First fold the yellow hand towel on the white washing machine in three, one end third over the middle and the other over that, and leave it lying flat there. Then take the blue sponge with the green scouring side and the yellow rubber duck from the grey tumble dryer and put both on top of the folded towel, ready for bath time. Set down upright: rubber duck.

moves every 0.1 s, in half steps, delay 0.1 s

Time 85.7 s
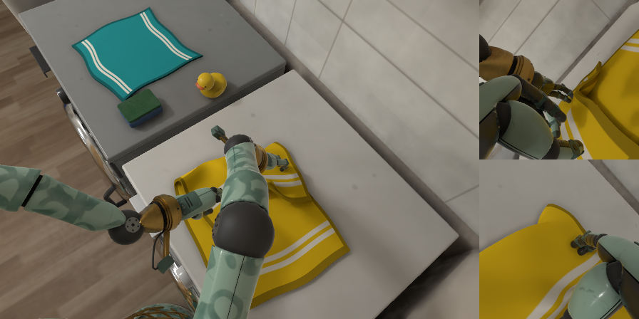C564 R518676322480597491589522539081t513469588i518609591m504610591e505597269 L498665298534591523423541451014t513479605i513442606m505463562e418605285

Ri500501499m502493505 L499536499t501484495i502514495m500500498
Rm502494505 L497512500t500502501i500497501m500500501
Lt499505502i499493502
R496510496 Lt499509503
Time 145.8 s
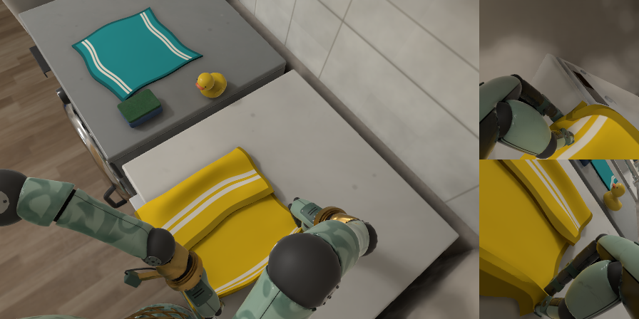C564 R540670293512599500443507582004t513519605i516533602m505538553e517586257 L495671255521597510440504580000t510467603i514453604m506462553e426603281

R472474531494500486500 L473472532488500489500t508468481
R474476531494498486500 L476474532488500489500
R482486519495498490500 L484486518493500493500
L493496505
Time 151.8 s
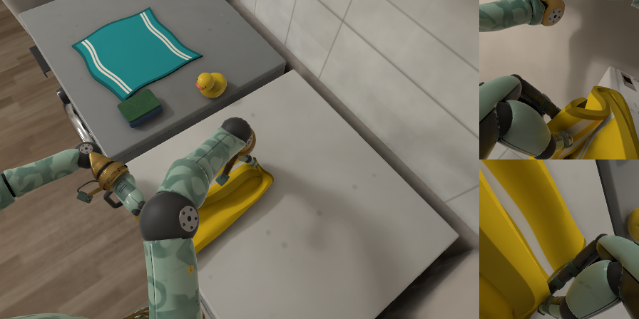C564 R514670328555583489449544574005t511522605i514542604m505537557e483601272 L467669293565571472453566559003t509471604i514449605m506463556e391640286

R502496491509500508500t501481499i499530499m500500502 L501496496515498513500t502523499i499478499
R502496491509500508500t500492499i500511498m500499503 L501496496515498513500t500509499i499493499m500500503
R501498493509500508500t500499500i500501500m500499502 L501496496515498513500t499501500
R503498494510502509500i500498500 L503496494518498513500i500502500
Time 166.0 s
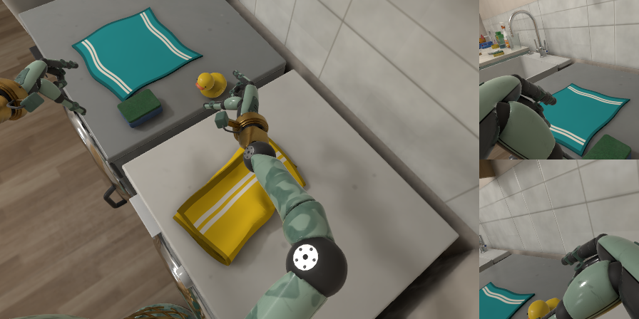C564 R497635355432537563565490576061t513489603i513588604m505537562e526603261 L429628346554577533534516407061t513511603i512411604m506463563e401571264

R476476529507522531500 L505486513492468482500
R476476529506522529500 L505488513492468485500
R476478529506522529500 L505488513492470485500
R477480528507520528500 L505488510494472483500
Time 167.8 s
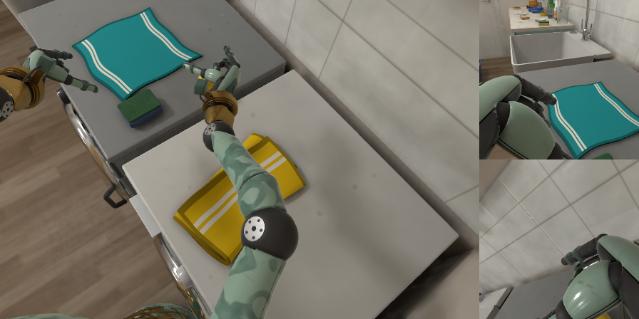C564 R491628366440512579580509559060t513489603i513588604m505537562e514604269 L431624351555571544563500422061t513511603i512411604m506463563e414572262

Rt498510502i504503499m499501503
Rt499511502i504503499m500501503
Rm500501503
Rt500507501m500501503
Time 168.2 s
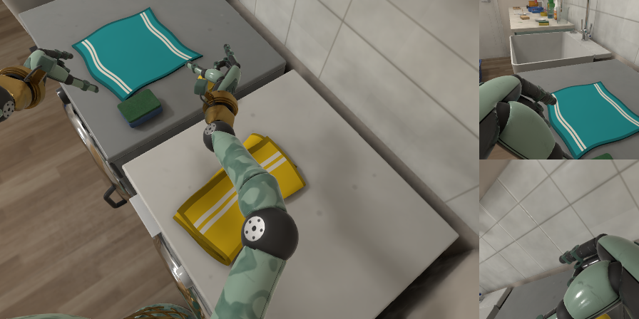C564 R491628366440512579580509559050t510500605i518588605m504537565e514604269 L431624351555571544563500422061t513511603i512411604m506463563e414572262

Rt501507500m500501503
Rt501506500m500501503
Rt501505500m500502503
Rt500505500m500502503
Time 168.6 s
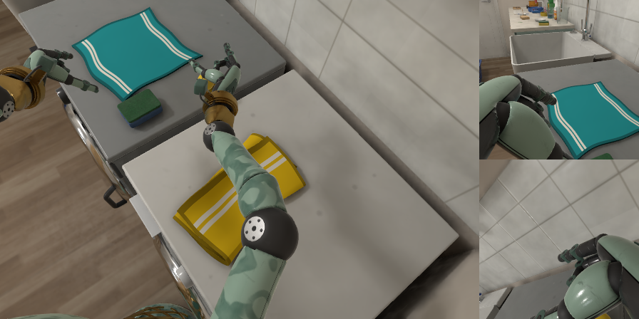C564 R491628366440512579580509559044t511507606i519588605m504538569e514604269 L431624351555571544563500422061t513511603i512411604m506463563e414572262

Rt500505500m500502503
Rm500502503
Rm500502503
R498506496m500502503e490508505 L497508497e499514510
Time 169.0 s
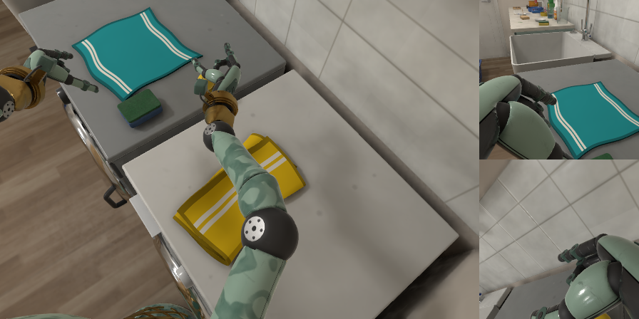C564 R491628366440512579580509559041t511511606i519588605m504540572e514604269 L431624351555571544563500422061t513511603i512411604m506463563e414572262

R498520496m500502503e490520505 L497520497e499526510
R498532496m500502503e493538505 L498534496e500540508
R498544496m500502503e496550504 L500544497e502548510
R498550496m499502503e496554504 L499550499e503550511
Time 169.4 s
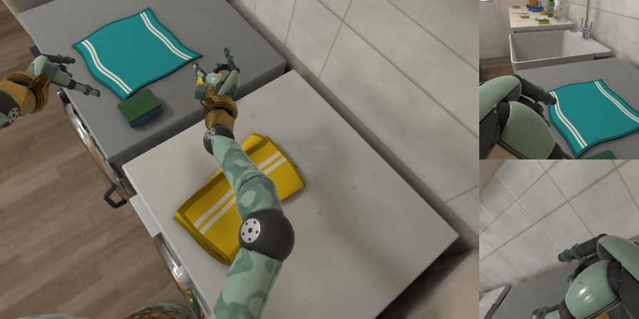C564 R491633366440512579580509559041t512512606i519588604m505543576e513610269 L431630351555571544563500422061t513511603i512411604m506463563e414579262

R498548496m499503503e496552504 L497548497e503548511
R498542496m499503503e496548504 L498542496e502546510
R498534496i500503499m499503503e494544503 L498536496e500544508
R498534496m499503503e494544503 L498534496e500544508
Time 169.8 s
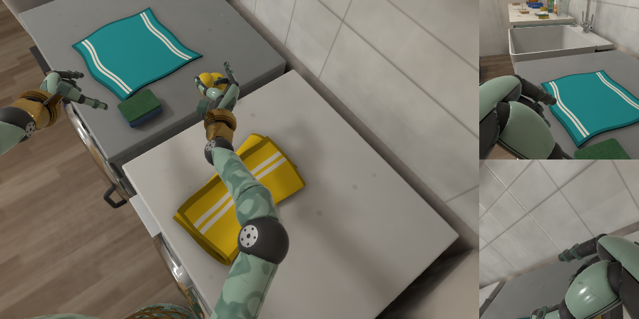C564 R491644366440512579580509559043t512512606i519589604m503546580e514620269 L431640351555571544563500422061t513511603i512411604m506463563e415588263

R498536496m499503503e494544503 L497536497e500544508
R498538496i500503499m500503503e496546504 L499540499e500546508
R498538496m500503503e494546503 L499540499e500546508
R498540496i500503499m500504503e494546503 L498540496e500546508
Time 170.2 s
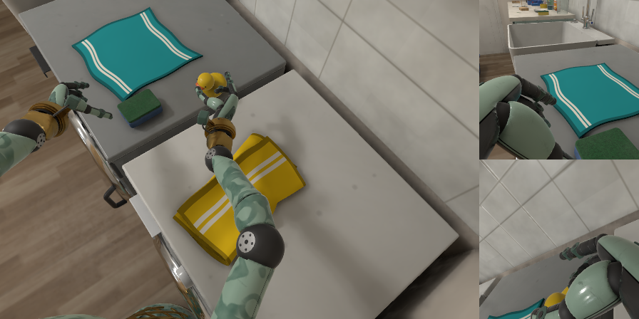C564 R490651366440512579580509559046t512512606i519592603m503549583e514626269 L431648351555571544563500422061t513511603i512411604m506463563e415595263

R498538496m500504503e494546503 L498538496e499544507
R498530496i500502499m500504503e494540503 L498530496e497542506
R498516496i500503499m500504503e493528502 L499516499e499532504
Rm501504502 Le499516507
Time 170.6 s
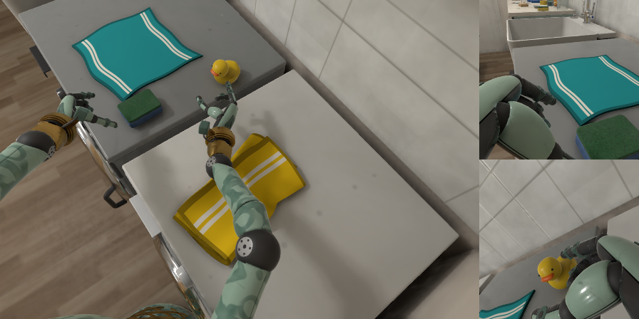C564 R491660366441512579580509559049t512512606i519594602m503554587e513635269 L431656351555571544563500422061t513511603i512411604m506463563e414604262

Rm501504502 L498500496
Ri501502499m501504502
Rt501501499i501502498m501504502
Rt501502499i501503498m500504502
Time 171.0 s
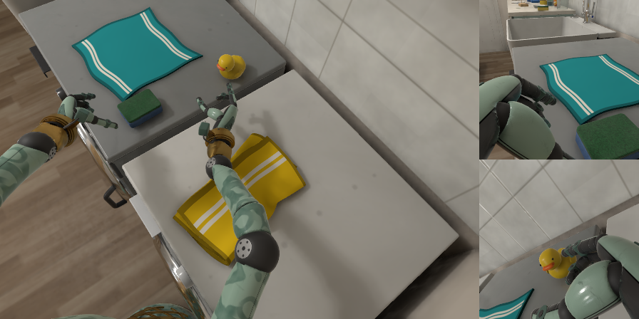C564 R490660366440512579580509559052t512512606i519596601m504558590e513635269 L431656351555571544563500422061t513511603i512411604m506463563e414604262

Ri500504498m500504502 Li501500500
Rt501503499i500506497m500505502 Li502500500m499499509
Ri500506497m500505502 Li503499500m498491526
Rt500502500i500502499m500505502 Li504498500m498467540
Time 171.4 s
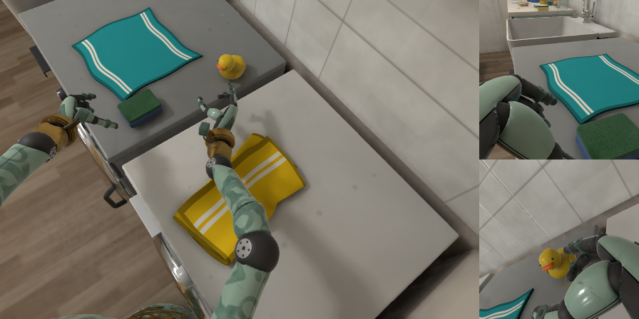C564 R490660366440512579580509559055t513515604i520602598m504564592e513635269 L431656351555571544563500422060t513511603i514413605m505464567e414604262

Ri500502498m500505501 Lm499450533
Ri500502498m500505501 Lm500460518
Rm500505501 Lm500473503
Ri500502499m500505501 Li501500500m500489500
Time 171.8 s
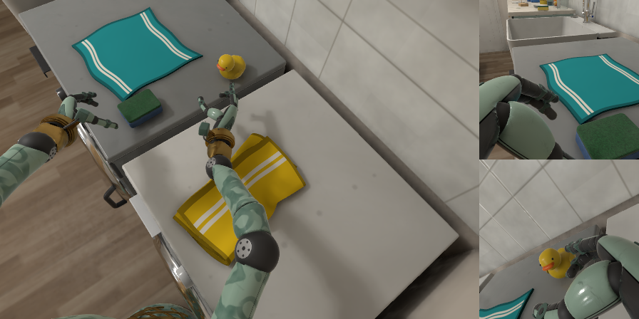C564 R490660366440512579580509559057t513517605i520602598m504570594e513635269 L431656351555571544563500422081t513511603i517411604m504419606e414604262

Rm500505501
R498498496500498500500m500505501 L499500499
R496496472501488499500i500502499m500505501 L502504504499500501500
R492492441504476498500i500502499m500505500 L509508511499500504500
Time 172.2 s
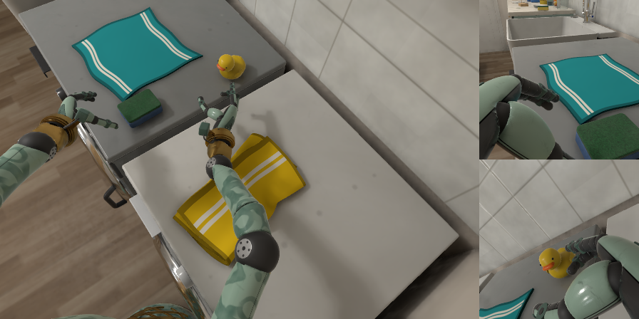C564 R490660365439512578579509560061t513517605i520604597m504576595e516635267 L431656352555571544563500422081t513511603i518411604m503411606e414605263

R490488425506470500500m500505500 L513510515497500506500
R489486423506466500500i500502499m500505500 L515510516496500504500
R487486423506466500500i500502498 L512510516496500504500
R485486424506466500500i500502498m500503501 L511512518497500506500
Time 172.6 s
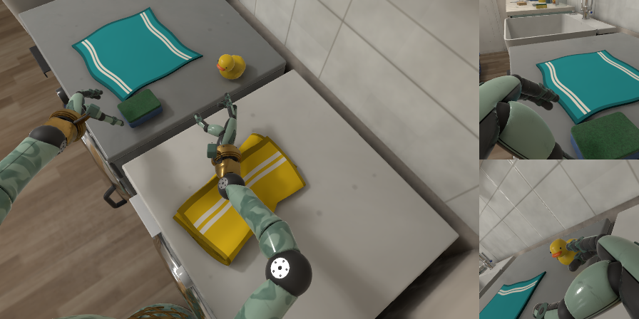C564 R488658352425511566566506575064t512517605i520606596m504581596e527635259 L434658355552574542563500422081t513511603i518411604m503411606e417608266

R484486423506466500500 L511512518499500504500
R484488423506466500500m500502501 L511512518497500503500
R482488424507464501500m500502501 L511512518496500504500
R484486426506466500500i500502499 L511512515497500506500
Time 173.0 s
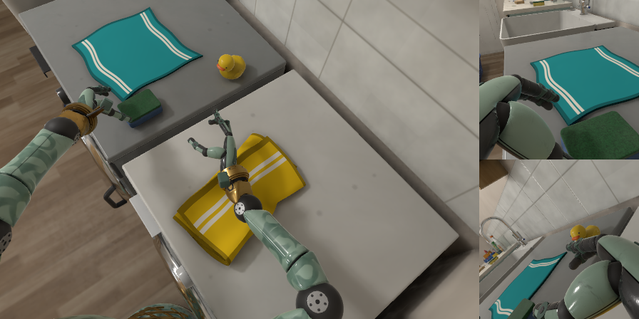C564 R485655335412508546546503589065t512517605i520605596m504584597e539640248 L437661359550577540563500422081t513511603i518411604m503411606e419612270

R492490449504478498500m500502501 L506508508
R493496478m500502501 L501502501500498500500
Ri500502499
R493498496i500502498m500502501 L494500497500500500500
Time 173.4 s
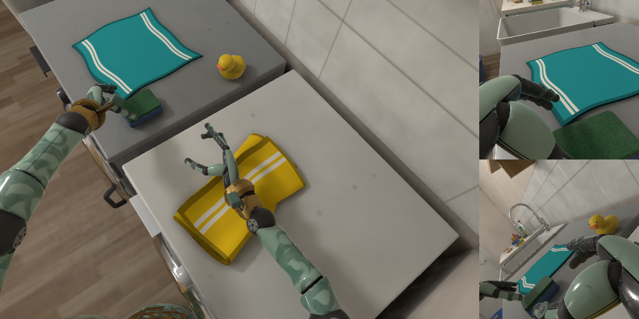C564 R484653324405507531531500595067t512517605i520606595m504587598e544648241 L439663362548579539563500422081t513511603i518411604m503411606e421616273

Rm500502501 L496500496
Rt500499500
Rm500502500
R496496496m500502500
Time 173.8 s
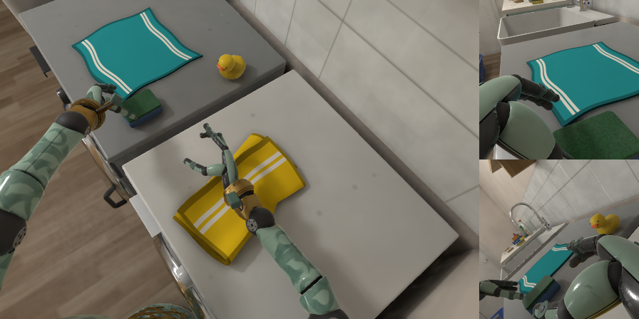C564 R483653324405507531531500595069t512517605i520606596m504589599e544649241 L438663362547579539563500422081t513511603i518411604m503411606e421616273

R493496496m500502500
hold
Rm500502501
Ri501502498 L498498496
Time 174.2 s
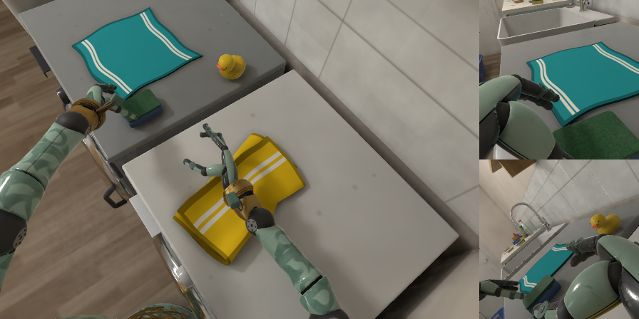C564 R483653324405507531531500595070t512516605i520606596m504591599e544648241 L438663362547579539563500422081t513511603i518411604m503411606e421616273

Rt500499500
Rm500502500
Rm500502500
Ri500502498m500502500
Rm500502500
hold
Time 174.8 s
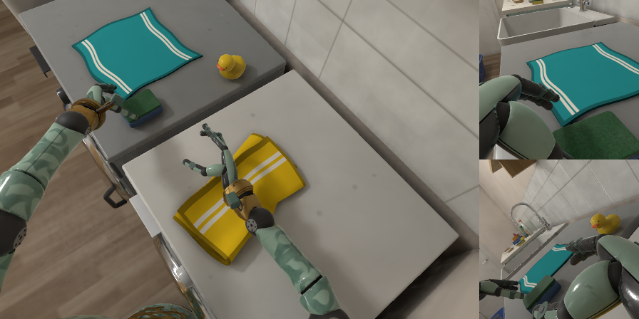C564 R483653324405507531531500595072t512515605i520604597m504595600e544648241 L439663362547579539563500422081t513511603i518411604m503411606e421616273

Rt500501500m500502500 L499510499t500496501i500504501m500504499
L507538507
L516560512m500503500
Rm500502500 L516556512t500498501
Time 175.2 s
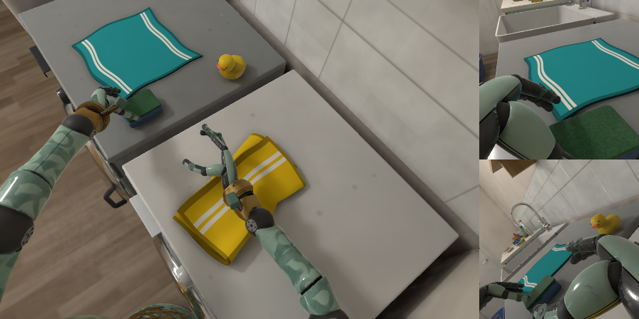C564 R483653324405507531531500595072t512516605i520604597m504597600e544648241 L440668363547579539563500422081t513508604i518415605m503415605e422618274

L510540507
L503518500500500497500
Rm500501500
Rt500499500i500502498m500501500 L496500496500500500500
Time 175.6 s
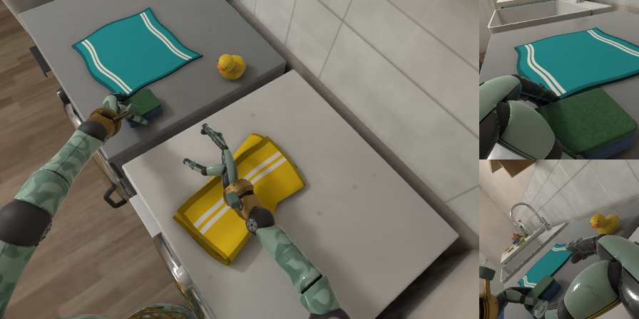C564 R483653324405507531531500595073t512516605i520604597m504598600e544648241 L442675365548579539563500422080t513507604i518415605m503415605e424625277

hold
Rm500501500
Rm500501500
Ri500502498m500501500 Lt500499500i500502500m500501500
Rm500501500 Lt500490500i500511500m500509500
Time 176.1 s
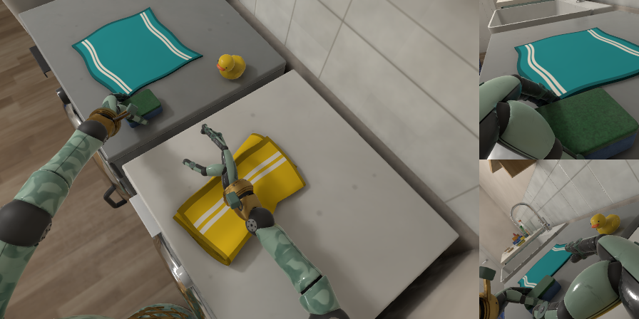C564 R483653324405507531531500595074t512515605i520603597m504600600e544648241 L442675365548579539563500422079t513506605i518415605m503415605e424625277

Rm500501500 Lt500489500i500512500m500511500
Rm500501500 Lt500489500i500511500m500511500
Ri500502498m500501500 Lt500491500i500511500m500512500
Rm500501500 Lt500489500i500505500m500510500
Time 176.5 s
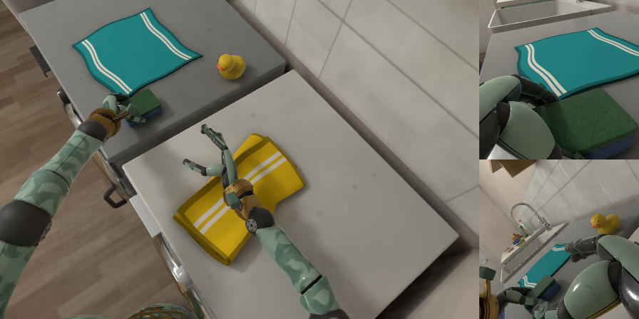C564 R483653324405507531531500595074t512515605i520602598m504601600e544648241 L442675365548579539563500422059t513497605i518426605m504425606e424625277

Rm500501500 Li500505500m500505500
Rm500501500 Lt500501500i500505500m500505500
Ri500502498m500501500 Lt500498500i500504500m500502499
Rm500501500 Lt500497500
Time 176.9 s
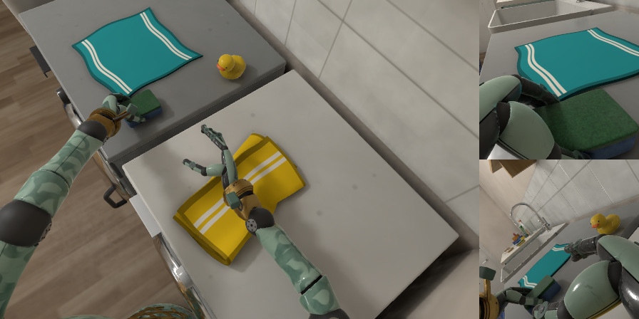C564 R483653324405507531531500595074t512515605i520602598m504602600e544648241 L442675365548579539563500422053t513496605i518431606m504430606e424625277

Rm500501500 Lm500502499
Rm500501500
Rm500501500
Rm500501500
Rm500501500
Rm500501500 L498498496
Rm500501500 L497476494
Rm500502500 L497446494500502500500
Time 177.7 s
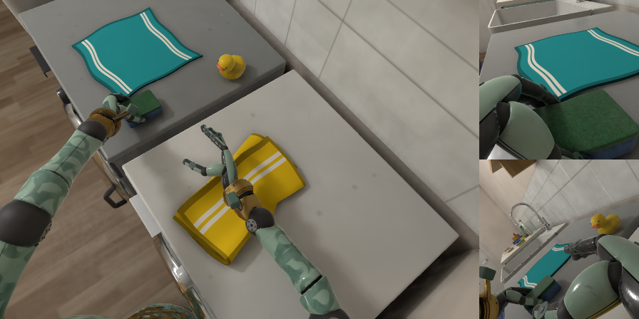C564 R483653324405507531531500595075t512515605i519601599m504605600e544648241 L442675365548579539563500422052t513495605i518432606m504430605e424624277

L501434484501512499500
Rm500502500 L507440471500526497500
Rm500502500 L510456463500534497500
L512470460501536496500
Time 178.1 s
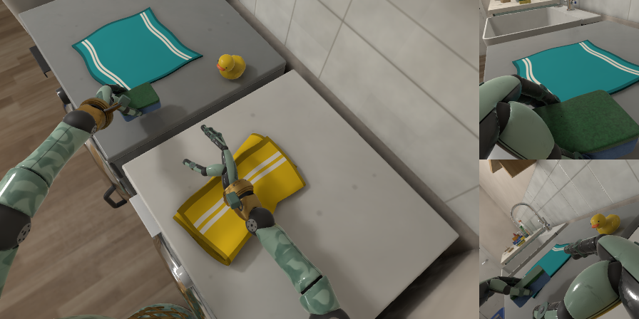C564 R483653324405507531531500595076t512515605i519601599m504607600e544648241 L444663362552578534555499417052t513495605i518432606m504430605e419617274

Rm500502499 L515480463501536496500
Rm500503499 L515484465500536497500
Rt500501500 L517486467500536497500
L518488468500536497500
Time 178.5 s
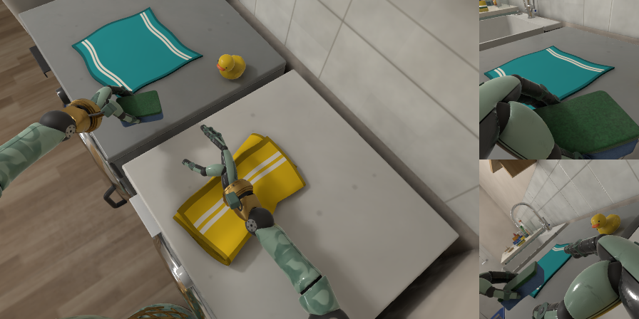C564 R483653324405507531531500595078t512515605i519601598m504609599e544648241 L447658354561577519531499405052t513495605i518432606m504430605e407611273

Rm500502499 L519490471500536497500e446524524
L520492475500536494500e453532528
Rm500502499 L522494479500536494500
L523496481500536497500
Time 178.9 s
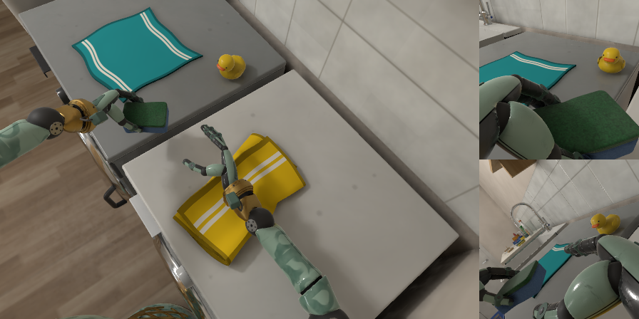C564 R483653324405507531531500595078t512516605i519601598m503612598e544648241 L452655348565576502504499400052t513495605i518432606m504430605e396614276

Rm500501500 L525496482500536497500
Rm500501500 L526498483501536496500
Rm500501500 L528500485501536496500
L528498485500536497500
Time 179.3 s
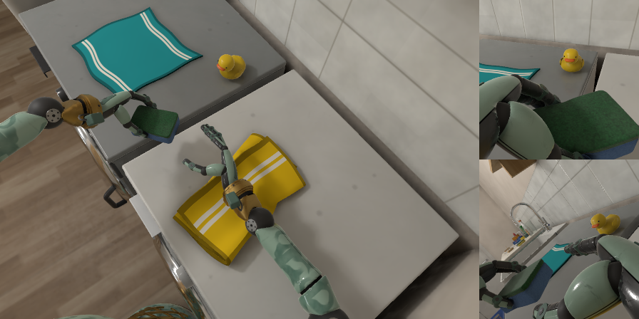C564 R483653324405507531531500595079t512516605i519601598m503614598e544648241 L459655343565574482473500404052t513495605i518432606m504430605e394623283

L518498486500524497500
L505500491500510497500
hold
hold
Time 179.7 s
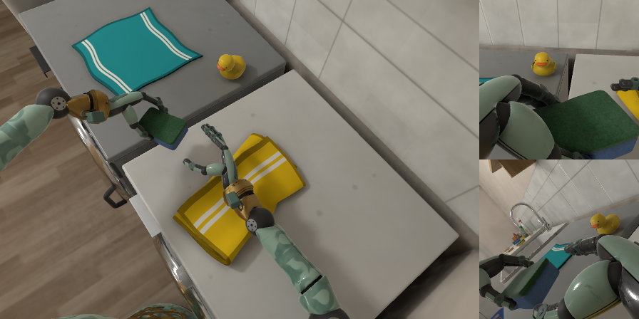C564 R483653324405507531531500595080t512516605i519602598m503614597e544648241 L463654342562573472459500409052t513495605i518432606m504430605e397627285

hold
hold
R475500510499500499500t500499500i500501499
R458500522499502499500
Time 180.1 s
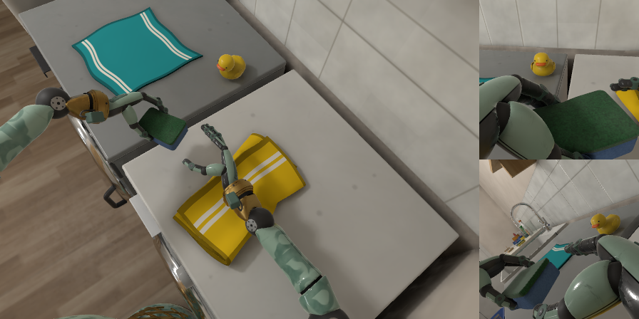C564 R483653325405507531531500595080t512516605i519602598m503614597e544648241 L463654342562573472459500409052t513495605i518432606m504430605e397627285

R458502522498504496500
R465502517i500501499
R472500507
R477500498
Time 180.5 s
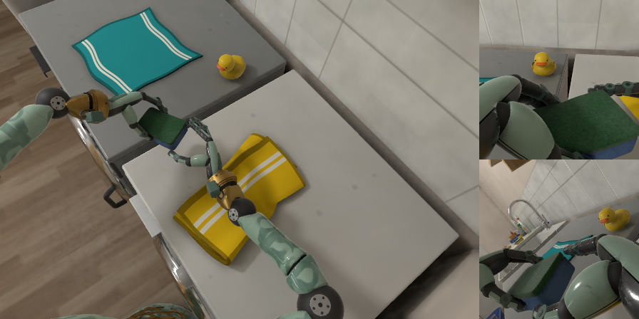C564 R474654330406509532533501595079t512515605i519599600m503614598e539641249 L463654342562573472459500409052t513495605i518432606m504430605e397627285

R484498494i500502499
hold
hold
R497500497i500501499
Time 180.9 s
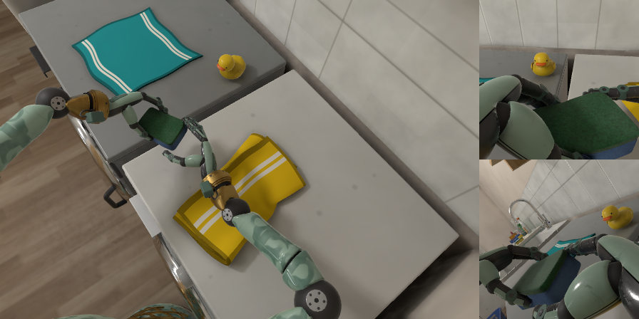C564 R472654329406509533533501594080t512515605i519601599m503614598e537639250 L463654342562573472459500409052t512495605i518432605m503430605e397627285

Rt500499500i499497502m500497502
Rt499505500
Ri499497502m500497502
Rm500497502
Rt500505499m500497502
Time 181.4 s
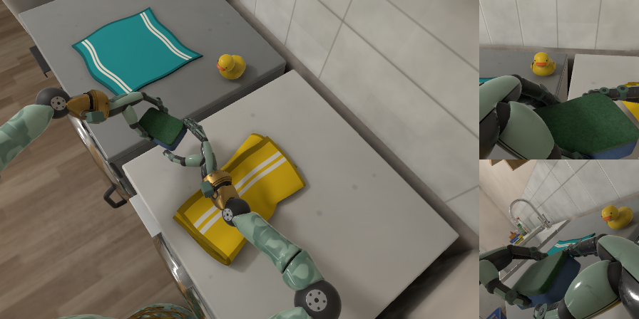C564 R473654329406509533533501594075t512518605i519599600m503612599e537639250 L463654342562573472459500409052t512495605i518432605m503430605e397627285

Rt500505500i500497502m500496502
Rt500505500i500497502
Rt500505499m500496502
Rt501505499m500496502
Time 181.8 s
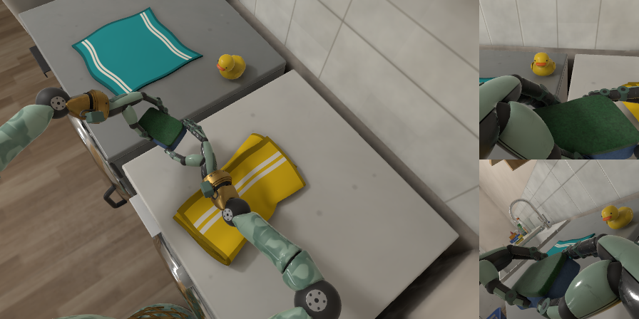C564 R473654329406509533533501594066t511523605i518596601m504608601e537639250 L463654342562573472459500409052t512495605i518432605m503430605e397627285

Rt501505499
Rm500496502
hold
Rt500503500
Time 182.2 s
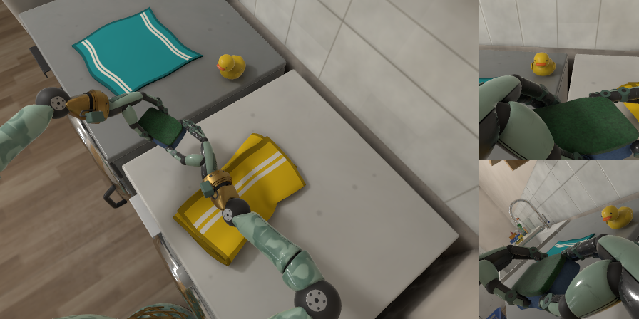C564 R473654329406509533533501594060t512527604i518594602m504604603e537639250 L463654342562573472459500409052t512495605i518432605m503430605e397627285

hold
R491500498t501504499
R487500499t501505499
Rt501505499
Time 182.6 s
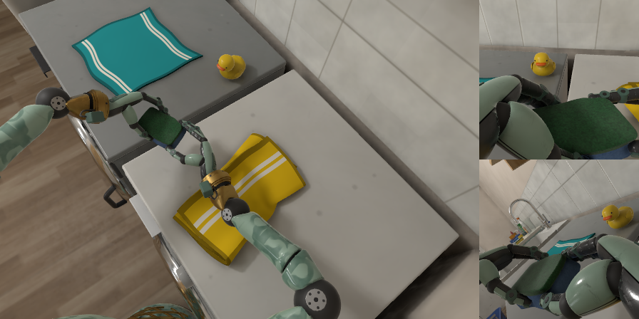C564 R472654330406509533533501594057t512529604i518594602m504602604e537639250 L463654342562573472459500409052t512495605i518432605m503430605e397627285

Rt501505499
Rt501505499
Rt501505499
Rt501505499
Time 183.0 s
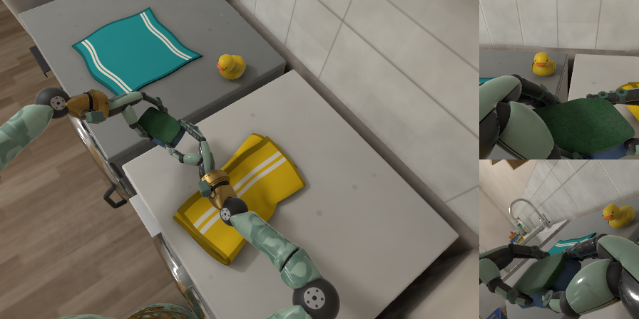C564 R471654330406509533533500594054t513532604i518594602m504602604e537639251 L463654342562573472459500409052t512495605i518432605m503430605e397627285

Rt501505499
Rt501505499
Rt501505499
Rt501505499 Lt501496500m500502500
Rt501505499 Lt501500501i500497501m500498501
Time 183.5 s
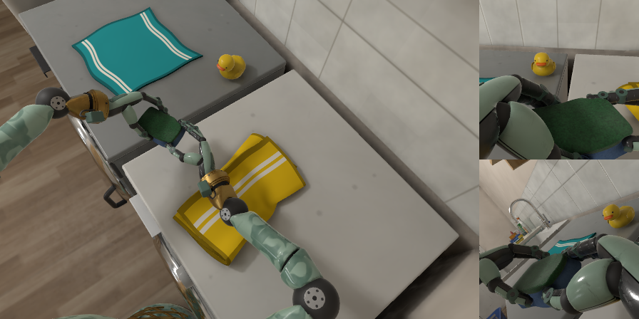C564 R471654330406509533533501594051t513535603i518595602m504602604e537639251 L463654342562573472459500409052t512495605i518432605m503430605e397627285

Rt501505499 Lt501507501i500489501m500490501
Lt501511500i500485500m500485500
Rt500503499 Lt501510499i500486499m500487499
Lt501508499i500492499
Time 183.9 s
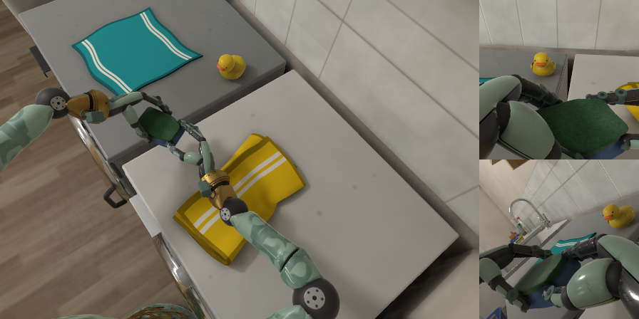C564 R471654330406509533533501594049t514537603i518595602m504602604e537639251 L463654342562573472459500409072t512503605i518419606m503419606e397627285

Lm500497499
Rt500502499 Lt500501500
Lt500499500
hold
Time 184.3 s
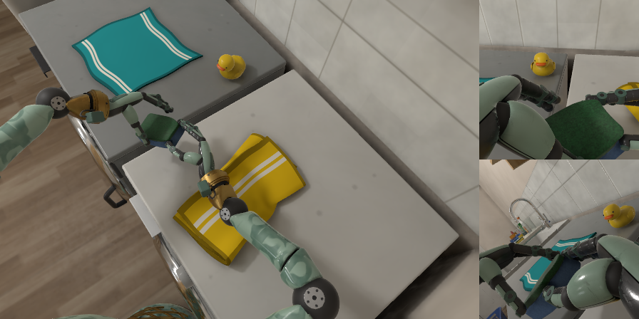C564 R471654330406509532533501595049t513536603i518594602m504602604e537639251 L463654342562573472459500409081t513509604i518414605m503414605e397627285

hold
Rt501503499
hold
L497502494
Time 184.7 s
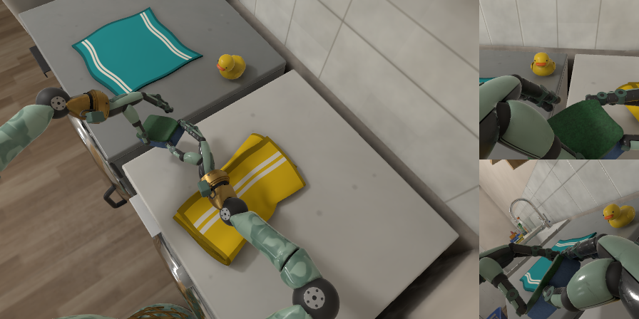C564 R471654330406509532533501595050t513536603i518594602m504602604e537639251 L463654342562573472459500409081t513507604i518414605m503414605e397627285

hold
hold
hold
hold
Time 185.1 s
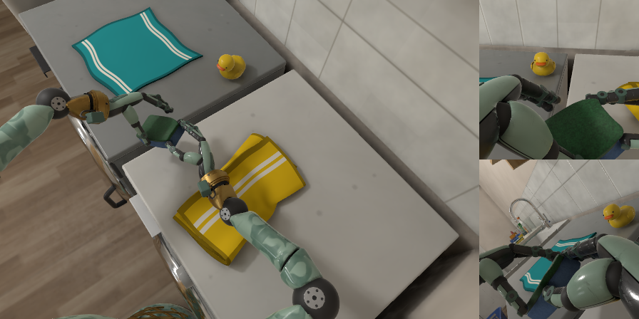C564 R471654330406509532533501595049t514536603i518594602m504602604e537639251 L463655342562573472459500409080t513507604i518414605m503414605e397627285

L495476493
L490454493500498500500
L468458487500492500500
R499498499500502500500 L444470481500486500500
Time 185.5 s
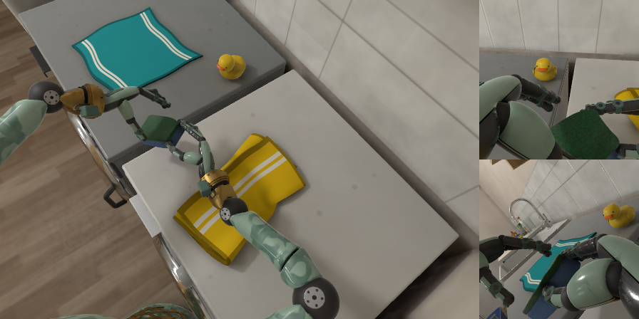C564 R472654330406509532533501595049t514536603i518594602m504602604e537639251 L460648341563573474462500408081t513507604i518414605m503414605e396623283

R502494510500508503500 L428484478501484499500
R510492525500514503500 L421494477500482500500
R522488542502520504500 L421500477500482500500
R528486553502526507500 L430500479500482500500
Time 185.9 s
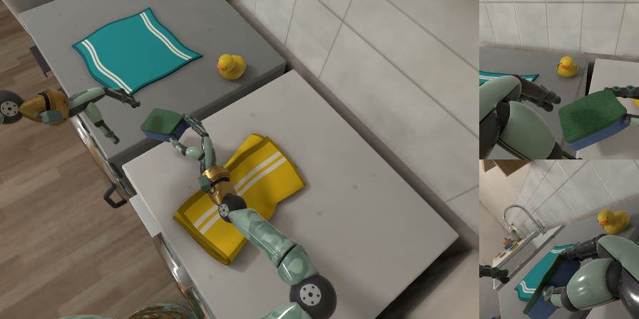C564 R474652336409507541541501591049t514536603i518594602m504602604e534637253 L444645337566573483475501403081t513507604i518414605m503414605e380616274

R531484558503530508500 L457500485
R532484559505530507500
R535488559503530508500 L500502497499500501500
R534488558503530508500
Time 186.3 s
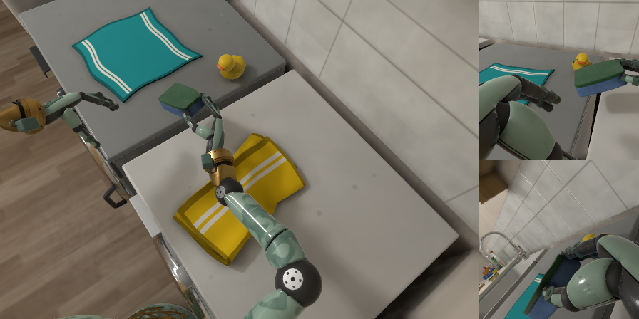C564 R481649348418501558558502582049t514536603i518594602m504602604e530636258 L438645335567573486479501402081t513507604i518414605m503414605e375615271

R531490558503530508500
R531494558502532507500
R532496559502532507500
R531498558503530508500
